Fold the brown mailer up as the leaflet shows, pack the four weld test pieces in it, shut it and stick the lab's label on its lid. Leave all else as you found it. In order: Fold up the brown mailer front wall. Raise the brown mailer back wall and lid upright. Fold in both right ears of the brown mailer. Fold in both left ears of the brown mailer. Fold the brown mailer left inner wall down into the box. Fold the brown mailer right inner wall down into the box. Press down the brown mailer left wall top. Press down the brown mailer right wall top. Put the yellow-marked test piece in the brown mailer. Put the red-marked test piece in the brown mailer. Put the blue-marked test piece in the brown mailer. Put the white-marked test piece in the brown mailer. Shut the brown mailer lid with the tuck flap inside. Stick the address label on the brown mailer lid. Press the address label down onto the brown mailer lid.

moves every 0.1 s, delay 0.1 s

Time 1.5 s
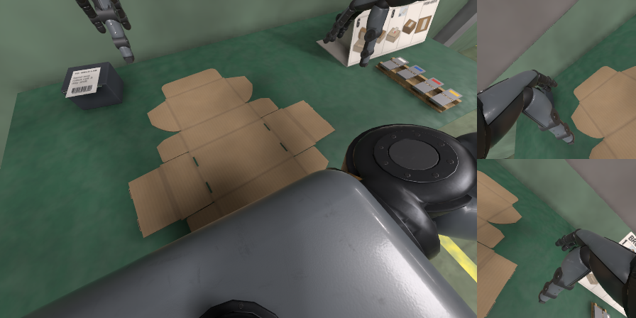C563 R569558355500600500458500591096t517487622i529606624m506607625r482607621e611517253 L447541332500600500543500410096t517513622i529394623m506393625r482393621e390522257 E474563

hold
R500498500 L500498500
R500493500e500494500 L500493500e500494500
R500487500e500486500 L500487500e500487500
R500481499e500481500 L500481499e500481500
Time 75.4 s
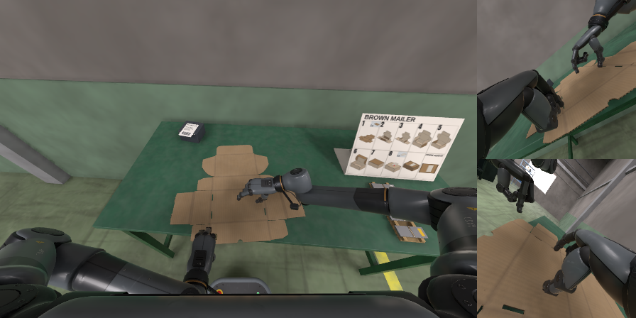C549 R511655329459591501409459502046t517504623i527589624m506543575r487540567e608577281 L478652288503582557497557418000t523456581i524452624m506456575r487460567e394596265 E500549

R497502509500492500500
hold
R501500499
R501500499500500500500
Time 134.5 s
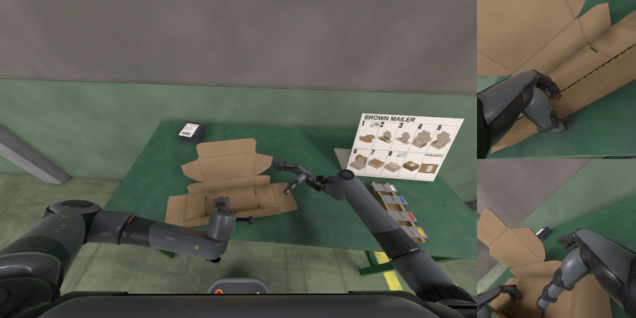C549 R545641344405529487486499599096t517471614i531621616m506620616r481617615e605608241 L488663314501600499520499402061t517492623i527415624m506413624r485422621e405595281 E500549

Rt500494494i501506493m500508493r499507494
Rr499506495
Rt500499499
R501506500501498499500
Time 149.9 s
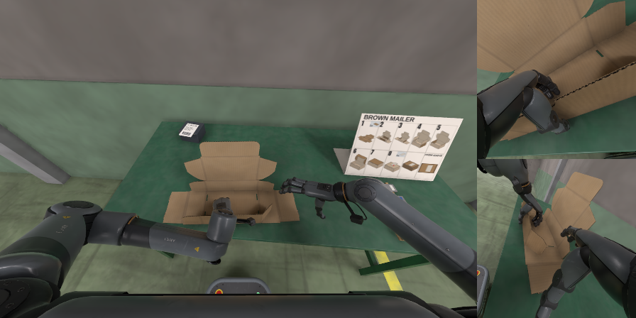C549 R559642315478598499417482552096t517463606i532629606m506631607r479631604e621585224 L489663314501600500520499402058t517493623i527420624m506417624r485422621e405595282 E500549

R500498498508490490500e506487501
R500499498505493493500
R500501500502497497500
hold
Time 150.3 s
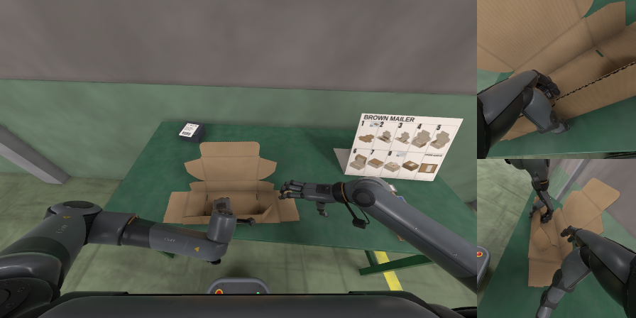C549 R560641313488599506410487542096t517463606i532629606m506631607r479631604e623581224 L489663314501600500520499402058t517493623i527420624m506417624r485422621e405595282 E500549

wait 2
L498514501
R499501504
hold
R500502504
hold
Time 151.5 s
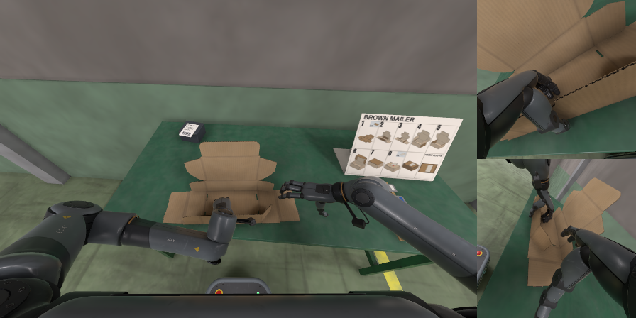C549 R559641314488599506410487542096t526468610i532631606m506632607r479631604e623582224 L489663314501600500520499402058t517493623i527420624m506417624r485422621e405595282 E500549

Rt559599482i501511492m500516497r499510496
Rt518611461i501507494m500517493r499510495
Rt487583463i500504496m500509495r499505497
Rt476543480i500502498m500500501r500502498
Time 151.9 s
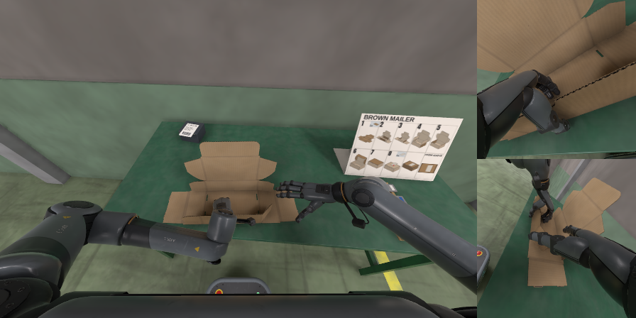C549 R559641314488599506410487542045t580585581i533641598m506653601r478642599e623581224 L489663314501600500520499402058t517493623i527420624m506417624r485422621e405595282 E500549

Rt485513496i500500501m500496504r500502498
Rt491499507i499495506m500472519r501491508
Rt488490514i498482516m500418515r505446523
Rt480484516i497478518m500395475r509403499
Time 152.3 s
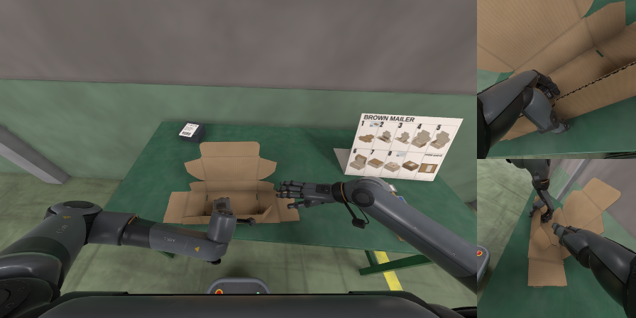C549 R559641314488599506410487542016t561595583i532636604m506620622r480629610e623581224 L489663314501600500520499402058t517493623i527420624m506417624r485422621e405595282 E500549

R500501503t475483511i497476516m500419447r507408457
Ri498484509r504446440
Rt489495500i499490505r500487459
Rt497496501m500500493
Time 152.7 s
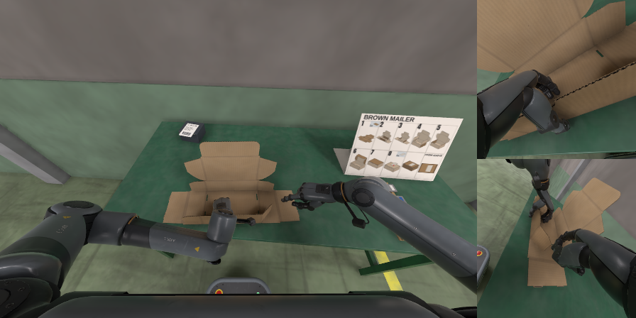C549 R560641314488599506410487542000t537579593i530612620m506540570r487537564e623581224 L489663314501600500520499402058t517493623i527420624m506417624r485422621e405595282 E500549

Rt499498501i500498501m500501495r500501496
L498511501t500499501i500496501m500498501r500499500
L498506501t500501501i501494501m500496501r499494500
Rm500500499 L497504499495503500500t500503500i501491501m500494501r499489500
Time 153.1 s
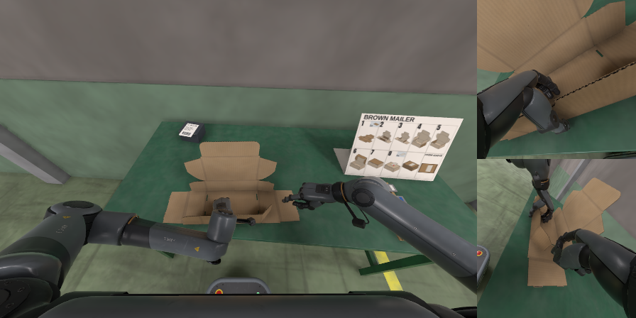C549 R559641314488599506410487542000t536577594i530610621m506541565r487538560e623581224 L488663313501600498520498402060t517494624i527419624m506416624r485421621e405595281 E500549

L495505497495506500500m500494501r499489500
L493505495495508500500t499502500i501491500m500494501
L492506493495508500500t499502500i501491500m500494501
L491507493496508500500t499501500
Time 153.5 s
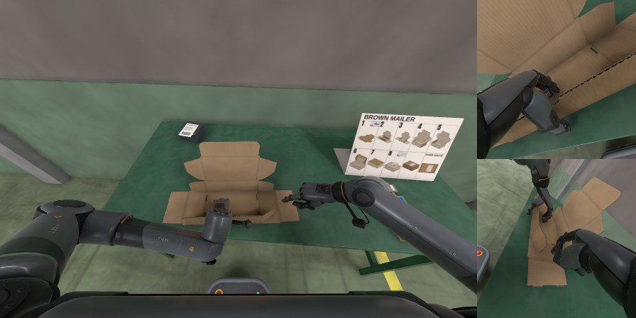C549 R559641313488599505410487542000t536577595i530610621m506540565r487538560e622581223 L487663310501600495509495401070t517497624i527410625m506410624r484410621e401592280 E500549

L490508493496508501500
L491508494496506501500m500499501
L492508496
Li500502499m500502501
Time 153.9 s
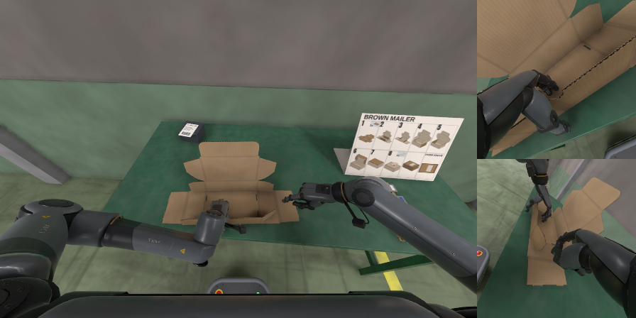C549 R559642313488599505410487542000t536577595i530610621m506540565r487538560e622581223 L485663309500600494499494400074t516497624i528406625m506406624r484410621e397589279 E500549

Lm500503501
L496508499i500503500m500504502
L496509499m500505502
L496510498i500502501m500505502
L496511497m500505502
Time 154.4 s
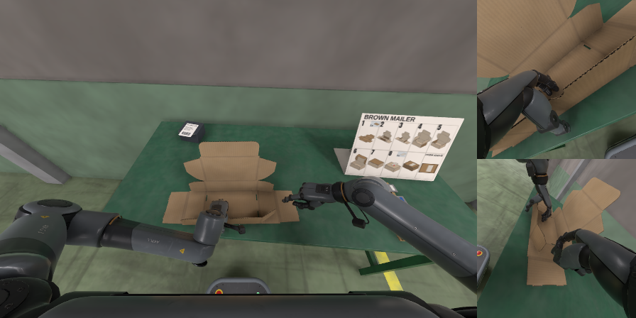C549 R559642313488599505410487542000t536577595i530610621m506540565r487538560e622581223 L485663309500600494500494400072t516497623i528409624m506407624r484410621e397589279 E500549

Lm500505502
L496512497m500506502
Li500502500
Lm500506502
Lm500507502
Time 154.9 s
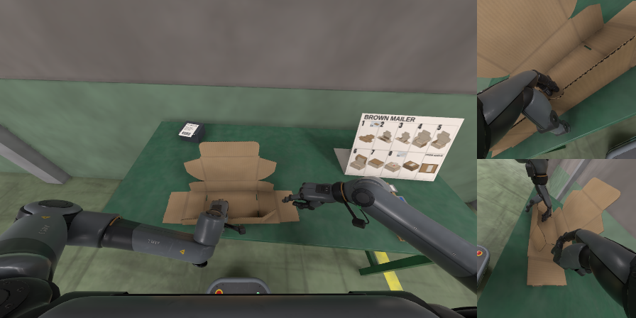C549 R559642313488599505410487542000t536577595i530610621m506540565r487538560e622581223 L485663309500600496500496400071t516497623i527410625m506408624r484410621e397590279 E500549

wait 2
R493513492500501500500 Lm500507502
R486526484500502500500
R484531480500503500500 Lm500507502
R485530481500503500500
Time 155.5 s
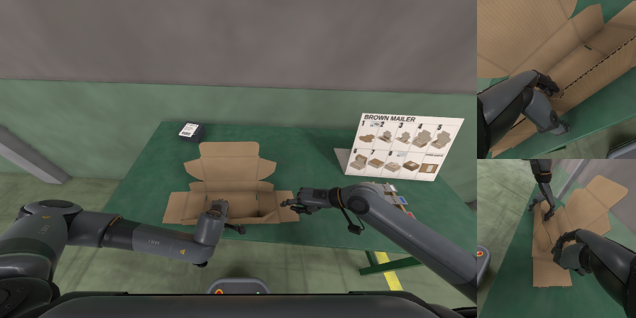C549 R556649309488599506411487544000t536577595i530610621m506540565r487538560e620584219 L485663309500600496500496400071t516497623i527411625m506409624r484410621e398590279 E500549

R490528489 L496512496i500499500
R495527498
R498525503 L496512496494499500500m500508502
R498524504
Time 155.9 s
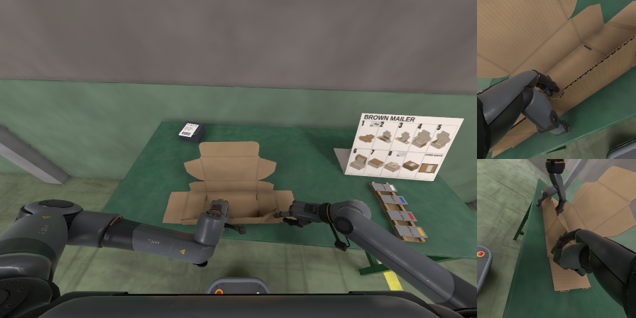C549 R552661305488599506412487546000t536577595i530610621m506540565r487538560e617590219 L485663310500600496500496400071t516497623i527410625m506409624r484410621e398590279 E500549

R497515505
R496505507 Lm500508502
R495500509
R495500509
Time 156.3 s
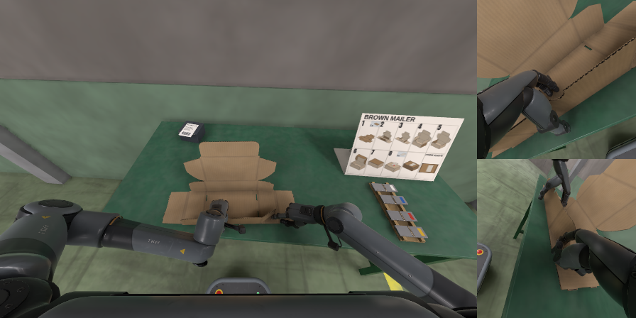C549 R551666307488599506412486546000t536577595i530610621m506540565r487538560e616593221 L485663309500600495500495400071t516497623i527410625m506409625r484410621e397589279 E500549

R494500509
R494500510
R494500510500499500500
R494500509
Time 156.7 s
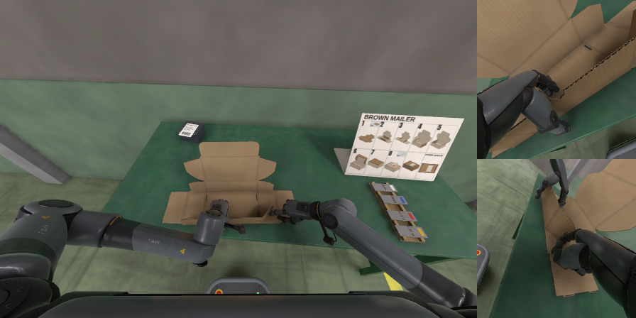C549 R549666311488599506412486545000t536577595i529610621m506540565r487538560e614596225 L485663310500600495500495400071t516497623i527410625m506409625r484410621e397589279 E500549

R493500508500498500500 Lm500509502
R492500508500498500500i500501499
R492500508500498500500
R491500508500498500500 Lm500509501
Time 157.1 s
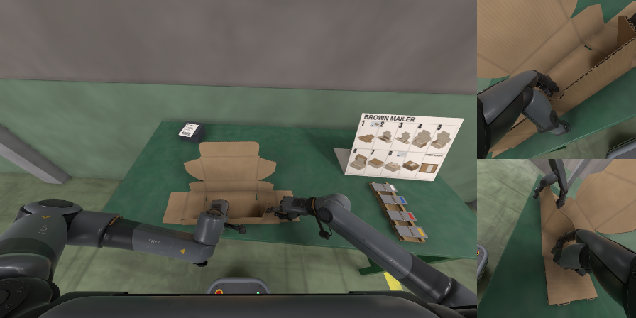C549 R546666314488599505411486543000t536577595i529609621m506540565r487538560e613598229 L485663310500600495500495400071t516497623i527410625m506409625r484410621e397589279 E500549

R491500507500497500500
R491500506500497500500
R491500506500497500500
R491500506500497500500
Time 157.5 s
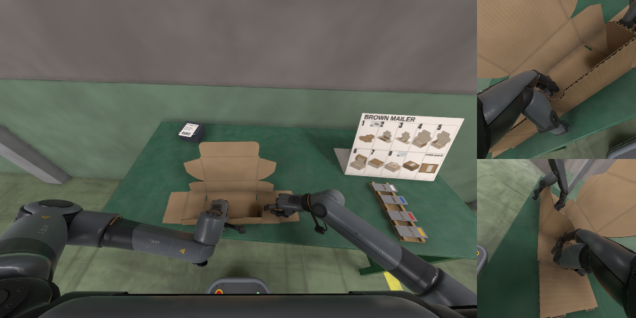C549 R543666317487599505409486539000t536577595i529609620m506540565r487538560e612600233 L485663310500600495500495400070t516497623i527410625m506410624r484410621e397589279 E500549

R491500505500496500500i500501500
R491500504500495500500
R491500503500495500500
R490500503500496500500i500502500
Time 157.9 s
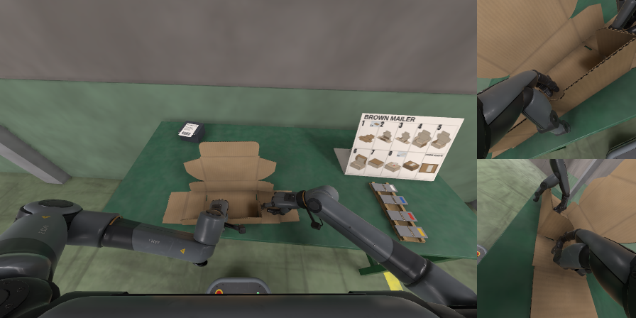C549 R539666319487599504406486532000t536577595i529609621m506540565r487538560e611601237 L485663310500600495500495400070t516497623i527410625m506410624r484410621e397589279 E500549

R490500502499496500500
R490500502500495500500i500502499
R490500501500495500500i500503499 Lm500508502
R491500501500496500500
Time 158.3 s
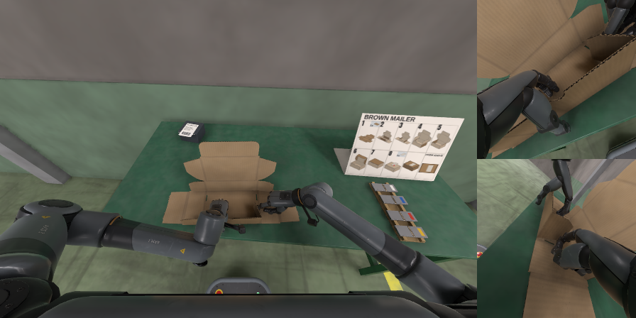C549 R535666319487599503404486526000t536577595i529610621m506540565r487538560e610602241 L485663310500600495500495400070t516497623i528410625m506410624r484410621e397589279 E500549

R491500500500496500500i500502499
R491500500500495500500
R491500499500495500500
R491500499500496500500i500501499
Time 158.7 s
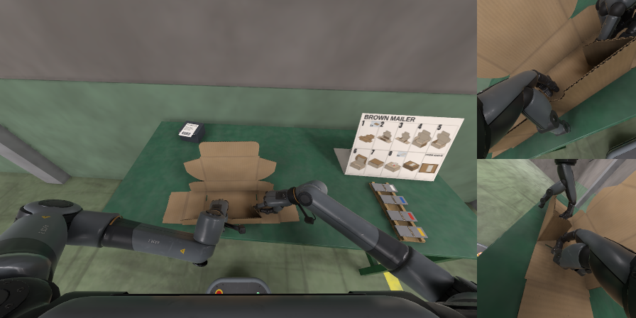C549 R532666319486599502403486519000t536577595i530611620m506540565r487538560e608603244 L485663310500600495500495400071t516497623i528410625m506410625r484410621e397589279 E500549

R494500499
Lm500508501
hold
hold
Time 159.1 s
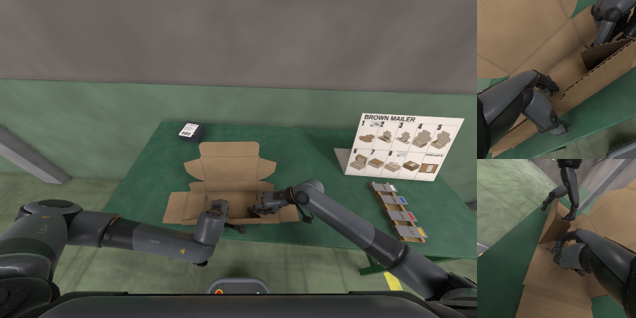C549 R530666319486599502402486517000t536577595i530610620m506540565r487538560e608604244 L485663309500600495500495400070t516497623i528410625m506410624r484410621e397589279 E500549

Ri500501500
L496512495t501499500
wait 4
R499500500
R498500499i500500499 Lm500508502
Ri500500499
R499500499i500501500
Ri500501500
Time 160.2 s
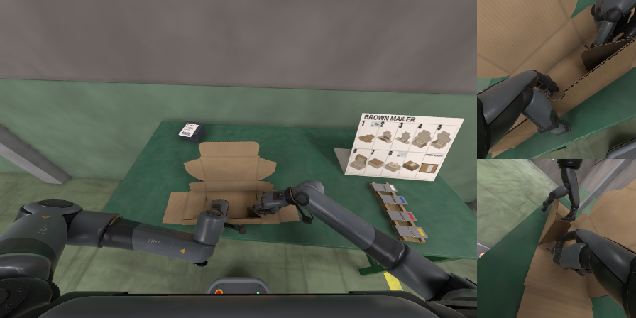C549 R530666318486599502402486517000t536577595i530610620m506540565r487538560e608604244 L485663310500600495500495400070t517496623i527410625m506410624r484410621e397589279 E500549

hold
R500500501
R505500503500502500500i500500501
R510500504500505500500
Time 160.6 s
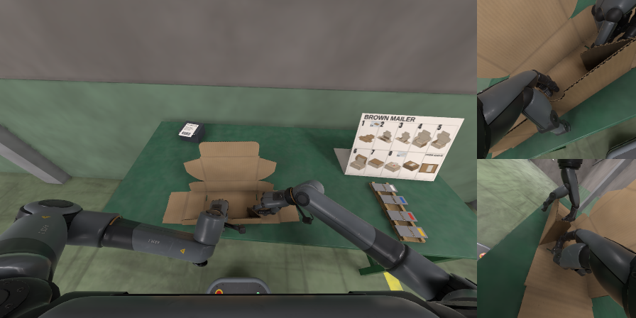C549 R530666318486599502402486517000t536577595i530610620m506540565r487538560e608603244 L485663310500600495500495400070t517496623i528410625m506410624r484410621e398589279 E500549

R512500503499506500500
R512501502499506500500i500499500
R514501500500506500500i500498500
R515501498500505500500i500500499
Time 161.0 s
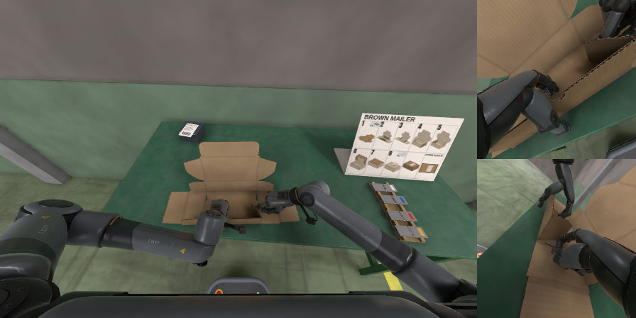C549 R535666319486599503405486526000t536577595i529609621m506540565r487538560e610602240 L485663310500600495500495400070t517496623i528410625m506410624r484410621e397589279 E500549

R515501497500505499500
R515500499500504499500
R519499506
R522500513500499500500
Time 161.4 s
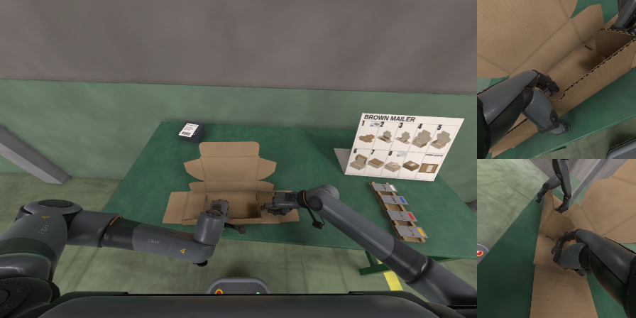C549 R543666319487599504406486532000t536577595i530610620m506540565r487538560e613599237 L485663310500600495500495400070t517496623i527410625m506410625r484410621e398589279 E500549

R524499518500498500500
R524498520500498500500
R521499525500497500500
R516500531500495500500
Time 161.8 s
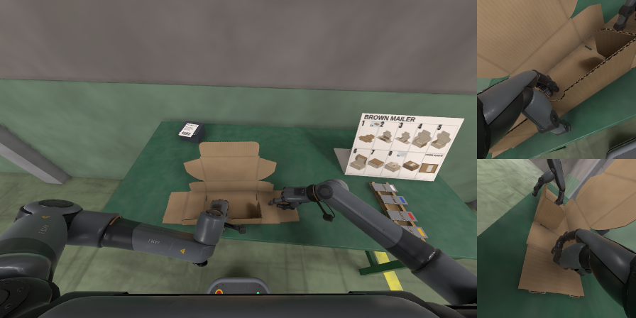C549 R553665326487599504405486530000t536577595i530610620m506540565r487538560e614597242 L485663310500600495500495400070t517496623i528410625m506410625r484410621e397589279 E500549

R514501535499495500500
R514501533499496500500
R507501527500497500500
R500501522500497499500 Lm500508501
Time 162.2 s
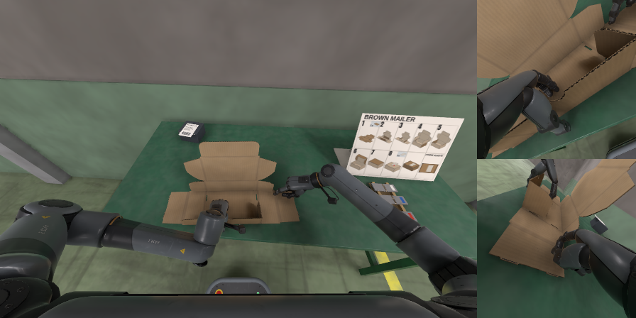C549 R560666340486599502404486523000t536577595i530610620m506540565r487538560e610599255 L485663309500600495500495400070t517496623i527410625m506410625r484410621e398589279 E500549

R496501520500497499500
R496501518
R492501511
R487500503
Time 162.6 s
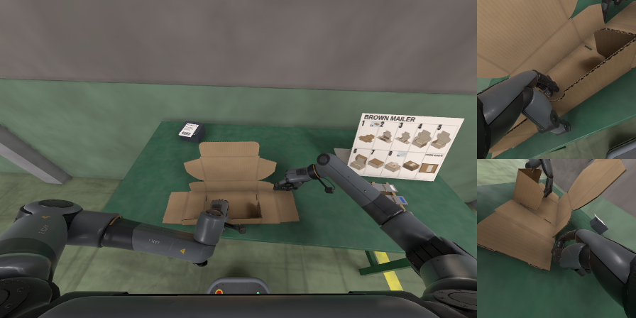C549 R558666347486599502403486520000t536577595i530610620m506540565r487538560e606600262 L485663309500600495500495400069t517496623i527410625m506410624r484410621e398589279 E500549

R485500499 Lt499500500
R486500499
R492500500 Lt499501500
R497500500500499500500
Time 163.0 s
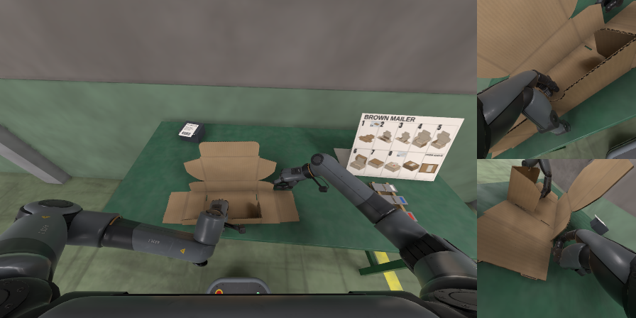C549 R553666347487599502403486520000t536577595i530610620m506540565r487538560e605601262 L485663310500600495500495400070t517496623i528410625m506410624r484410621e398589279 E500549

Lm500508502
hold
hold
R499500497
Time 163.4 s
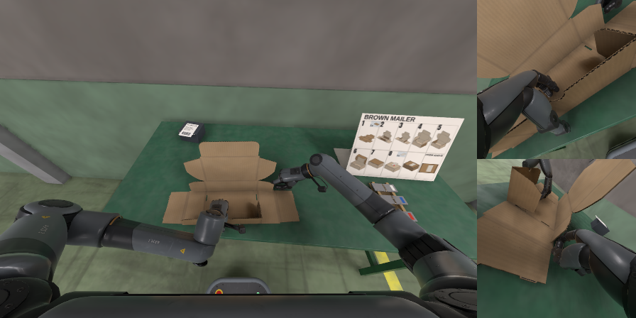C549 R552666347486599502403486519000t536577595i530610620m506540565r487538560e604601262 L485663310500600495500495400071t516497623i528410625m506410624r484410621e397589279 E500549

R500500493 Lt500499500
R501499491501501500500
R501498490
R499499490500501500500 Lt501500500
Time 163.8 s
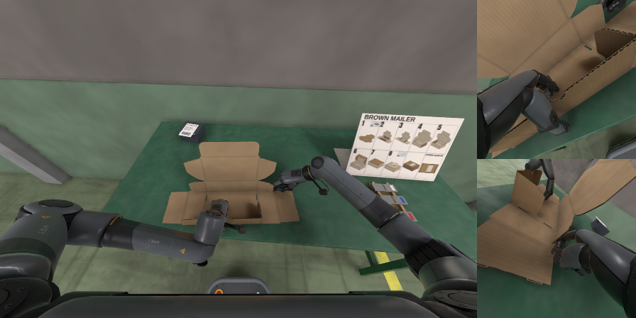C549 R553666344486599503403486520000t536577595i530610620m506540565r487538560e607600258 L485663310500600495500495400070t516497623i528410625m506410624r484410621e398589279 E500549

R497500491500502500500
R496500490500502500500
R496500490500502500500
R496500490500502500500
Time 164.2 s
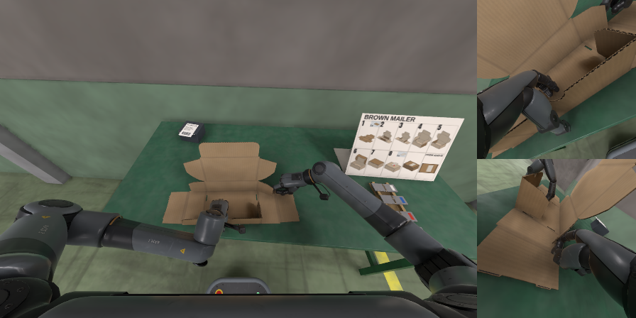C549 R552665339487599503404486523000t536577595i530610620m506540565r487538560e609600254 L485663310500600495500495400070t517497623i528410625m506410624r484410621e398589279 E500549

R495500491500502500500i500500501
R494501491500502500500
R494501491500502500500 Lm500507502
R494501492499502500500i500501500
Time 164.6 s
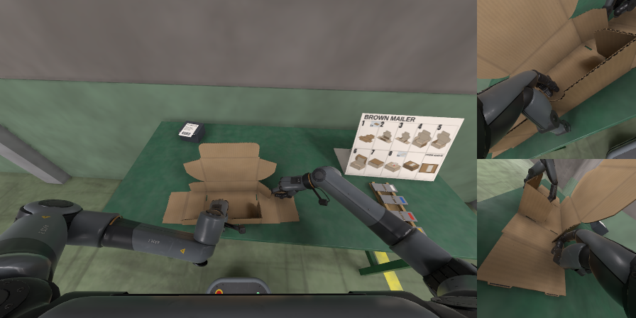C549 R550665335486599504405486527000t536577595i529610621m506540565r487538560e610600249 L485663310500600495500495400070t517497623i528410625m506410625r484410621e397589279 E500549

R493501493499502500500
R492501493500502500500
R492500494500502500500
R492500494500503500500i500501499
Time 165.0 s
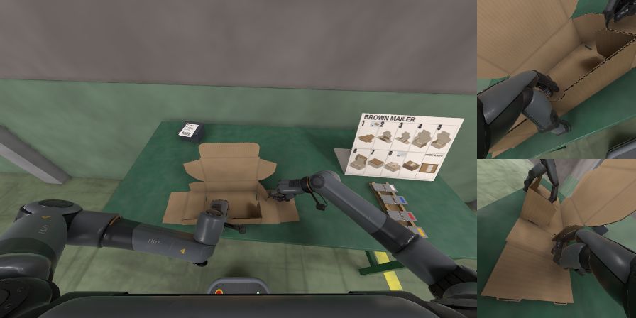C549 R547666332487599504406486530000t536577595i530610621m506540565r487538560e610601247 L485663310500600495500495400070t517497623i528410625m506410625r484410621e397589279 E500549

R492500494500503500500
R491501494500503500500
R490501495500503500500i500501499
R490500495500503500500 Lm500507501
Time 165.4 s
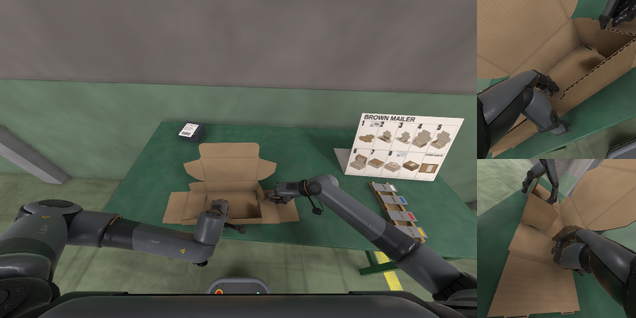C549 R543666329487599505407486535000t536577595i530610621m506540565r487538560e610602244 L485663310500600495500495400070t517497623i528410625m506410625r484410621e397589279 E500549

R489499496500503500500
R489500497500503500500i500501499
R489500498500503500500
R490500498500504500500 Lt499500500
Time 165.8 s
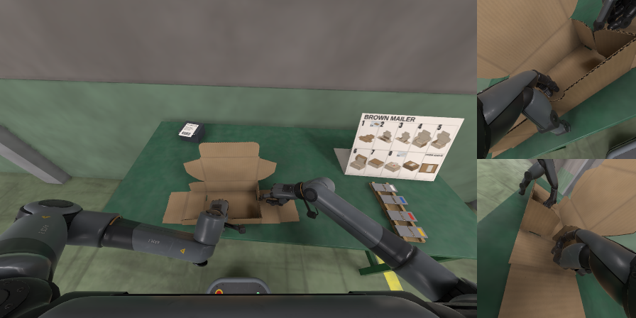C549 R539665328487599505409486539000t536577595i529609620m506540565r487538560e609603242 L485663310500600495500495400070t517497623i528410625m506410624r484410621e397589279 E500549

R489500499500504500500 Lm500507502
R489501501500503500500
R489501501500503499500
R489501502500503499500i500501500
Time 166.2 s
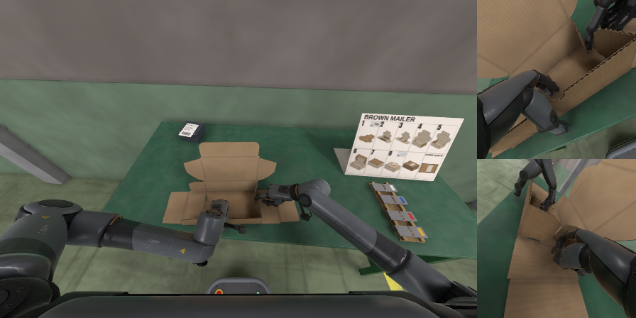C549 R535666327487599506411486544000t536577595i529609620m506540565r487538560e607606241 L485663310500600495500495400070t516497623i528410625m506410624r484410621e397589279 E500549

R489500502500502500500
R489500503500502500500
R489500504500502500500i500501500
hold
